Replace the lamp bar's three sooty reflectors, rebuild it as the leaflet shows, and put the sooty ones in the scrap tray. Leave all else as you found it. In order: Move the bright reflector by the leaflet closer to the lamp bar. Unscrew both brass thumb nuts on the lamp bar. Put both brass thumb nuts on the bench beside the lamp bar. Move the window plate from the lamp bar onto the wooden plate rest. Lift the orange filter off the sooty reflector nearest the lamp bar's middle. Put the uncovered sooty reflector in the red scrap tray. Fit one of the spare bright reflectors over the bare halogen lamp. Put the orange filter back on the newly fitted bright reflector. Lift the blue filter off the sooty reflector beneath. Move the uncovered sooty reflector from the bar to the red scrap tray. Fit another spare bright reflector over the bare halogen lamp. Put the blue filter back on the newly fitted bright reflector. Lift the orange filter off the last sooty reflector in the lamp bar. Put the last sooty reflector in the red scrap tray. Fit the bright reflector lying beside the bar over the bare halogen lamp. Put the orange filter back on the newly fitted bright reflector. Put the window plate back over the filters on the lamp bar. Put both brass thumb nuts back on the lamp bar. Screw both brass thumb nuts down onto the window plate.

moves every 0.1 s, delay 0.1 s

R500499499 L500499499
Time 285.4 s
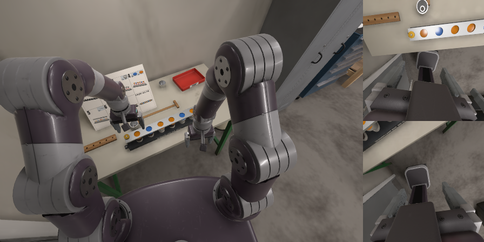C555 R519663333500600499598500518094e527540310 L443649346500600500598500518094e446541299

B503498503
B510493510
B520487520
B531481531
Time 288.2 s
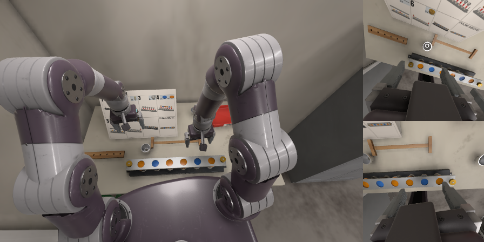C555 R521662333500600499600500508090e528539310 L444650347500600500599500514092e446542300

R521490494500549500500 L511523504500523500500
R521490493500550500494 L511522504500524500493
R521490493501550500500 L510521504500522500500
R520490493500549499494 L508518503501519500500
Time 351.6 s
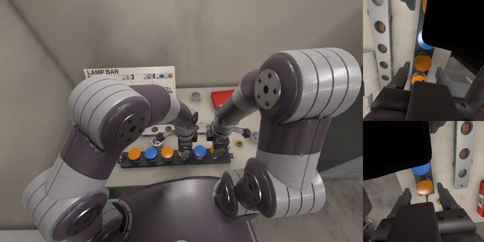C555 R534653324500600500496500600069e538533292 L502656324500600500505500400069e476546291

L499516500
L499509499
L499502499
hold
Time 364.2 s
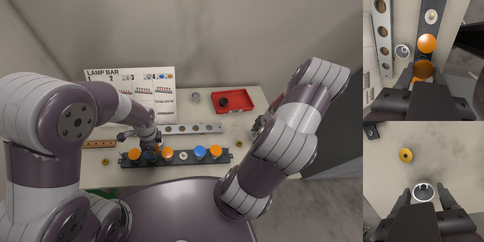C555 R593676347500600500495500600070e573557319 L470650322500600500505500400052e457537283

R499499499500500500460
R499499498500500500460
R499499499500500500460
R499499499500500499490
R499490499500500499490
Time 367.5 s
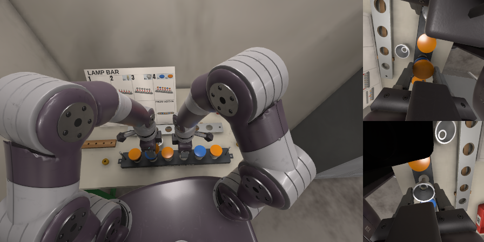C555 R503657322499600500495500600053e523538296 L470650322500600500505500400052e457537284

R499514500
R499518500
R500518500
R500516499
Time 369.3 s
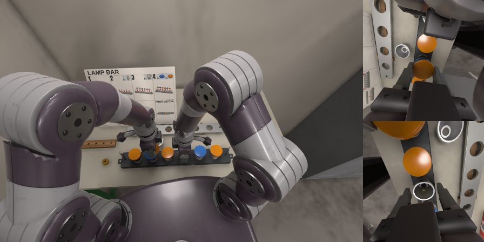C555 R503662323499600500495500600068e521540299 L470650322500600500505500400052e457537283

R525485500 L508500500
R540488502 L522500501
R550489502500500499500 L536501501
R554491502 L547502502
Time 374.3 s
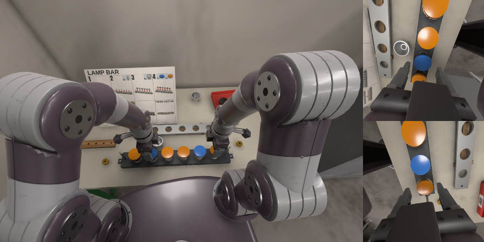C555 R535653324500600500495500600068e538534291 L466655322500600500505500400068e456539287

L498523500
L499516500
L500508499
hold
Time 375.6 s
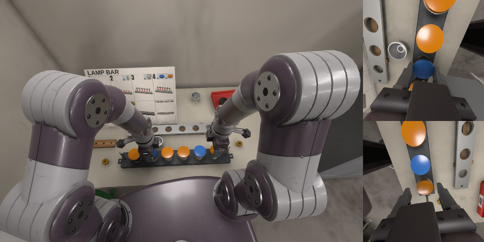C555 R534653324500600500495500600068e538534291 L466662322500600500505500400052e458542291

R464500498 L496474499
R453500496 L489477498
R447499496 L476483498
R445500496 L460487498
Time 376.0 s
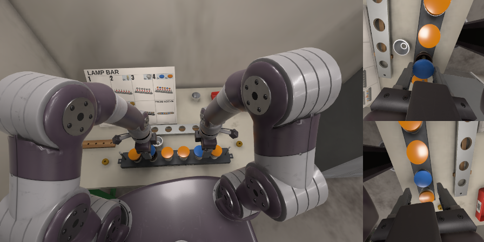C555 R519653323501600500495500600068e530535293 L463653322500600500504500400052e453537284

R445500497 L449489498500500500500
R446500496 L445492497
R446500496 L451498496
R446500496 L462504497
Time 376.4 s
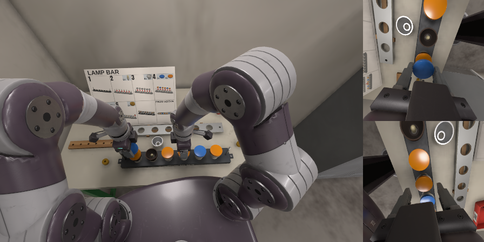C555 R500654322502600500495500600068e522537294 L445649321502600500504500400052e447535281

R447500497 L476506499
R447500497 L489504499
R453500496
R462499497
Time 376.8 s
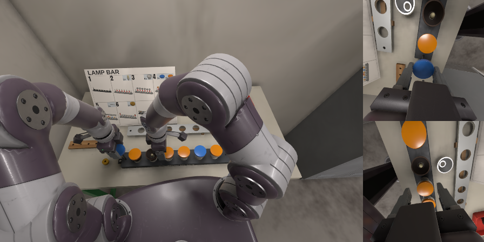C555 R475654321502600500495500600068e508542296 L434651320500600500504500400052e442536282

R476499498
R489500499
hold
R501499499
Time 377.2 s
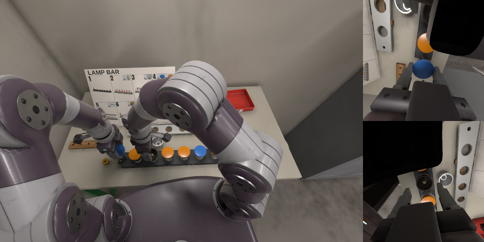C555 R466654321501600500495500600068e504544296 L434651320500600500504500400052e443536282

hold
hold
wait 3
R502500500 L502499500
hold
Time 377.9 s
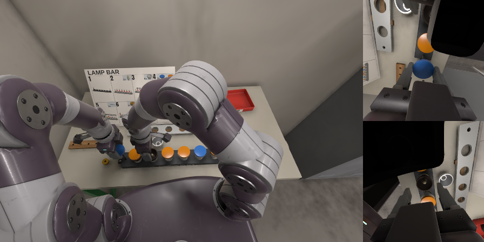C555 R466654321500600500495500600068e504543296 L434651320500600500504500400052e442536282

hold
hold
R503509501 L501499499
R504519502
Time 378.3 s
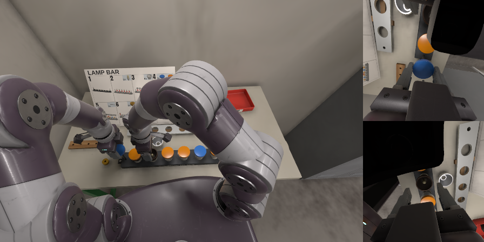C555 R467654321500600500495500600068e504543296 L434651320500600500504500400052e442536282

R504525502
R502525500
R501520499
R501513499
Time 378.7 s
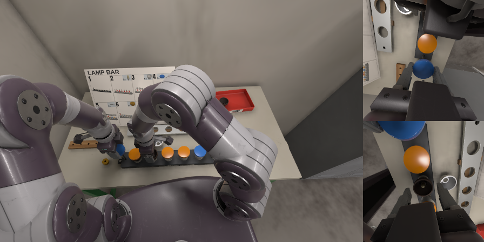C555 R468664321501600500495500600068e500549300 L434651320500600500504500400052e443536282

R501505499
hold
hold
hold
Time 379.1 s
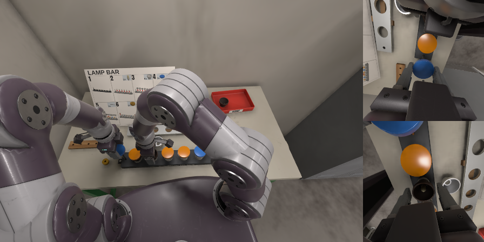C555 R468667321500600500495500600068e499551301 L434651320500600500504500400052e443536282

hold
R501500500500500500460
R501500500500500500460
R501499499500501500460
R500499499500501501490
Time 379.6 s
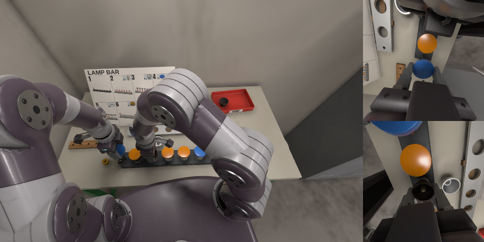C555 R468667321500600500496500600051e499551301 L434651320500600500504500400052e443536282

R500491499500500501490
R501478500500500500490
R502469500
R503467500
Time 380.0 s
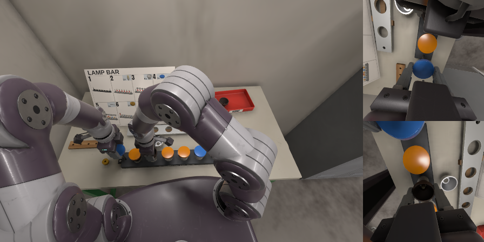C555 R468660322500600500496500600051e503546298 L434651320500600500504500400052e443536282

R510474506500499500500
R522484517
R534493526501499499500
R543498532
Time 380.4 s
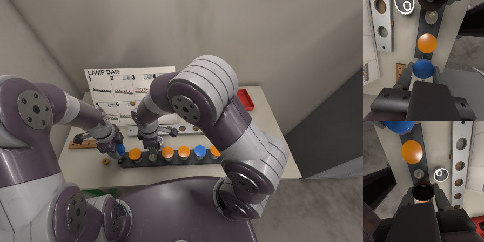C555 R476652328499600500495500600051e510542299 L434651320500600500504500400052e443536282

R547501535502499499500
R548504536
R547504536502499498500
R547504536
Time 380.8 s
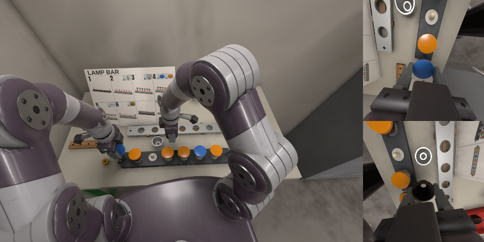C555 R495654343499600501493499600051e519542306 L434651320500600500504500400052e442536282

R547504536503499498500
R547505536
R548505535
R548504535502499499500
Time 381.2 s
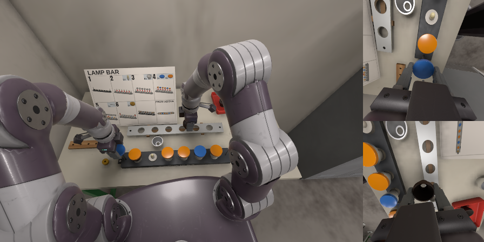C555 R514656357500600502493498600051e527544314 L434651320500600500504500400052e442536282

R547504536
R547504536502499498500
R547504535502499498500
R547504535503499498500
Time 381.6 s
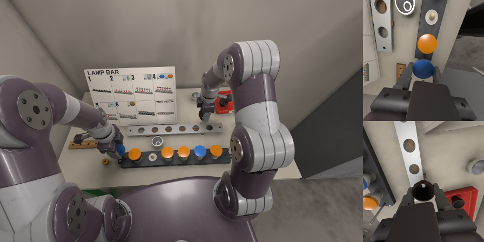C555 R533658372501600504491496600051e537549323 L434651320500600500504500400052e442536282

R547504535
R547504536502499499500
R547504536502499499500
R547505536502499499500
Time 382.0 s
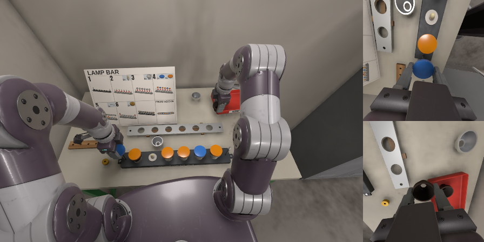C555 R553660387501600505489495599051e546557332 L434651320500600500504500400052e442536282

R547505535
R546506535502499499500
R541507531501499499500
R534509525499499499500
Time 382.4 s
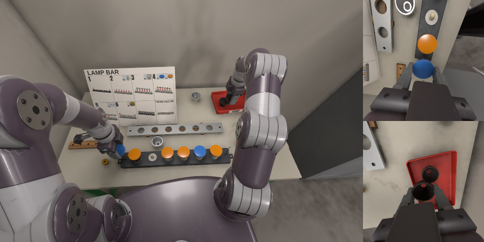C555 R569662400501600506488494599051e554566338 L434651320500600500504500400052e442536282

R523515517
R510524508
R502527501
R499524499
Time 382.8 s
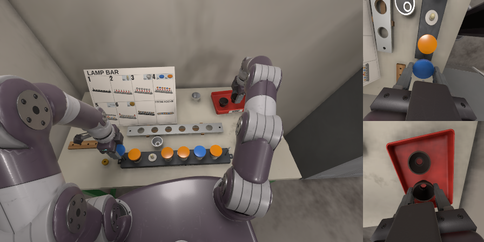C555 R577670406501600505488496599051e560579344 L434651320500600500504500400052e442536281

R499515499
R499506499
hold
hold
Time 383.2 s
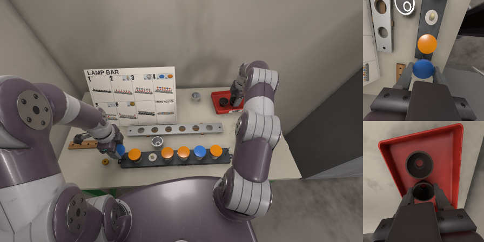C555 R577676406502600505487495599051e560583345 L434651320500600500504500400052e442536282

R500500499500500500513
hold
hold
R499499499
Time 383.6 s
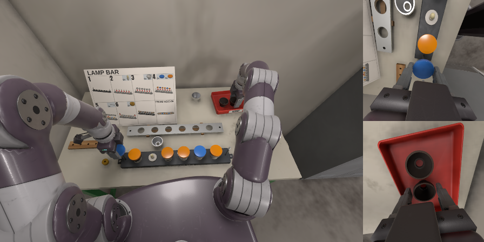C555 R577676406502600505487495599064e560583345 L434651320500600500504500400052e442536282

R499492499
R499480499
R495475500
R488480501501501500500
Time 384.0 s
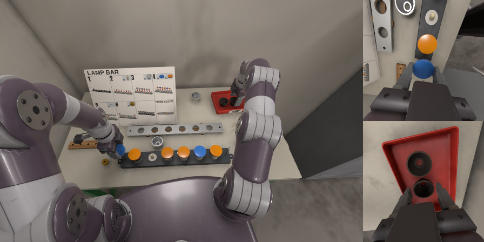C555 R577670406502600506488495599064e559579344 L434651320500600500504500400052e442536282

R475488504502501501503
R460492507502502501500
R450494509502502501500
R446495509502502501500
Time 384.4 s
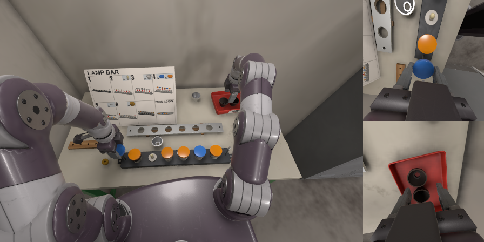C555 R562666409501600508490492599067e551575344 L434651320500600500504500400052e442536282

R446497509502502502500
R446498509502502502500
R447498509503502502503
R446498509503502502500
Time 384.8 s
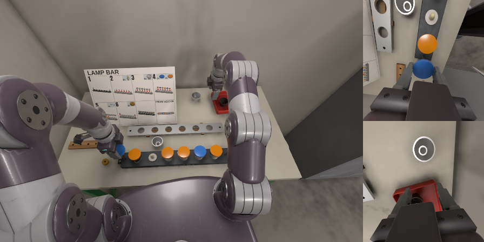C555 R539666414500599511493489599070e540576345 L434651320500600500504500400052e442536282

R452497508502502502500
R461498506
R475498504501501501500
R489499501
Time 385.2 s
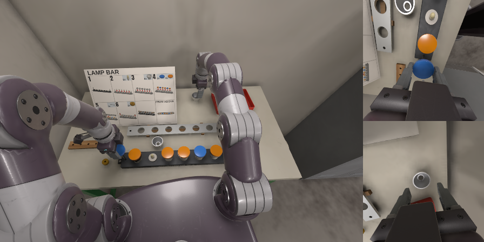C555 R523665417499599513496487599070e532579346 L434651320500600500504500400052e443536281

hold
R501499499
hold
hold
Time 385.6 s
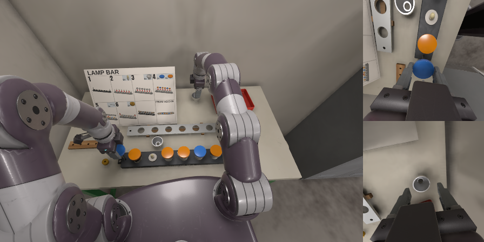C555 R522665417498599514496486599070e531579346 L434651320500600500504500400052e442536281

hold
hold
hold
R500498498
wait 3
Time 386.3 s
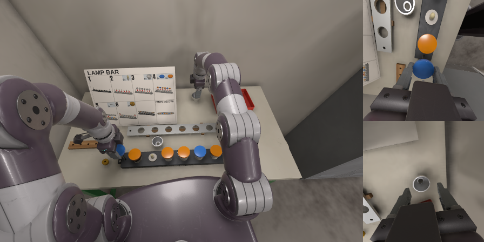C555 R522665417498599514496486599070e531579346 L434651320500600500504500400052e442536282

R499508499498500500500
R499517500497500500500
R499522500
R500522500499500500500
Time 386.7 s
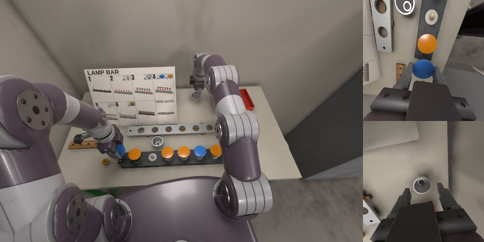C555 R522670417498599511496489599070e531585348 L434651320500600500504500400052e442536282

R500516499
R501509499
R500504498
R500501498
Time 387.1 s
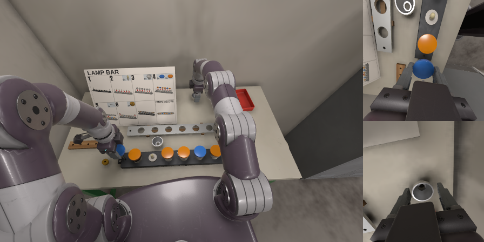C555 R522676417498599510496490599070e531588349 L434651320500600500504500400052e442536281

hold
hold
hold
R500499499500500500460
R500499499500500500460
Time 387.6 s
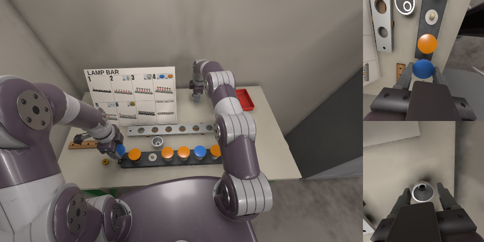C555 R522676417498599510496490599058e531588349 L434651320500600500504500400052e442536281

R500499499500500500460
R500499499500500500490
R500492498501500500490
R500480497501500500490
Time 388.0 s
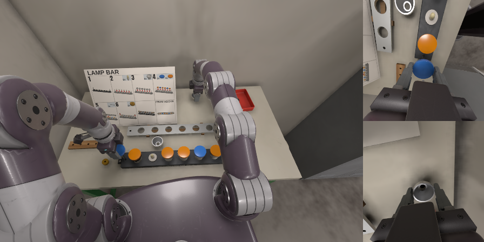C555 R522676417498599510496490599053e531588349 L434651320500600500504500400052e442536281

R497472489501500500500
R492473475501500500500
R488479461
R486484451499500500500
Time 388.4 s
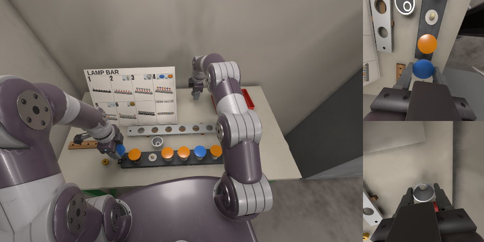C555 R519666408498599513496487599053e529572342 L434651320500600500504500400052e442536281

R484489447497500500500
R483491447
R482493448496500499500
R480493448
